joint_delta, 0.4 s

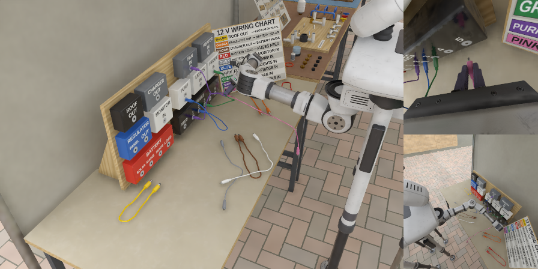R joints 0 97 105 81 116 91 103, 821 -300 69, 53 32 -79, 1 -93 -37, 12. Torso joints 658. Base. Camera 145 1166 1051, 39 -69 -61, -88 -46 -4

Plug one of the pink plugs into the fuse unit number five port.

R508497503473501489516488 B500500500
